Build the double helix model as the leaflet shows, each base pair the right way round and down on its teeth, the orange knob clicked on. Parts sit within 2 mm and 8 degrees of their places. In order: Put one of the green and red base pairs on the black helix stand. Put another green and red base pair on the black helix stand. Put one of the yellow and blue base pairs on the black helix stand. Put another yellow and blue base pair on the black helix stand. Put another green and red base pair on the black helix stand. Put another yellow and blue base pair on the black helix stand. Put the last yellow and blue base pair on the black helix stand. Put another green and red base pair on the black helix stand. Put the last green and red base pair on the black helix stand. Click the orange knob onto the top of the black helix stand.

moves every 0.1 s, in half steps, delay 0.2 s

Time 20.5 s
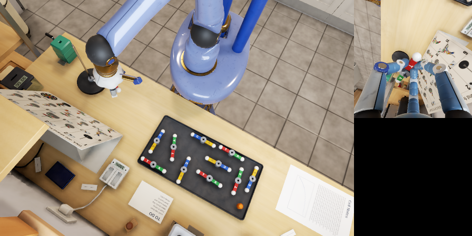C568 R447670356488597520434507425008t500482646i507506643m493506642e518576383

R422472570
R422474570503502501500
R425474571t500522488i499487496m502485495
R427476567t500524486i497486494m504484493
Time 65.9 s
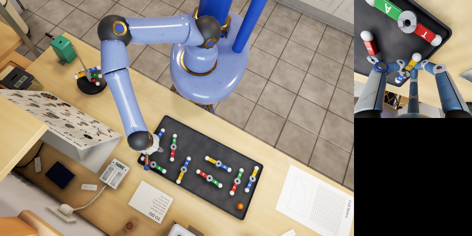C568 R486729316512597520413501549009t500482646i507507643m493507642e461626372

R470420527t500520489i497488495m502487495
R456420539501498497500t500522487i495486493m504486494
R448424548501496497500t500523486i493485492m506484492
R442428555501496497500t500521488
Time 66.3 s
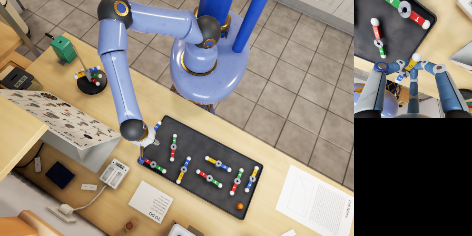C568 R480713322513597519412502548008t500482645i507506643m493506642e462616382

R440430558e506470575
R437434558501496497500i495485493e507476572
R435436557e510478566
R433440558499496498500m504484493
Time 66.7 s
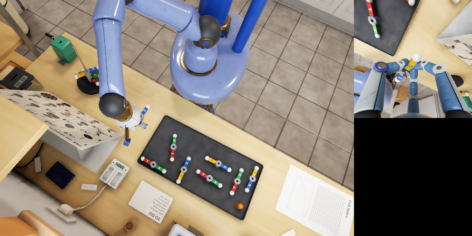C568 R467698333514597519411504546008t500482645i507506642m493506642e464609398

R432442561
R432446564502496499500
R429448563502496499500i496485494m503484493
R427452564501496497500
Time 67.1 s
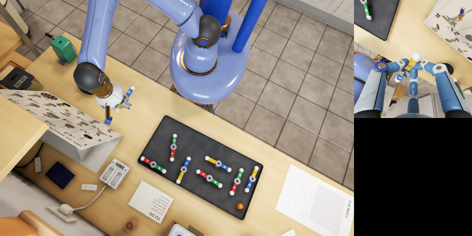C568 R453685347514597518410505544008t500482645i507506642m493506642e467605411

R427456567499496498500e506504542
R425460568500496500500t500522487i497485494m503484494e503508537
R425462568502496499500e501508528
R425460568502496499500e502508521
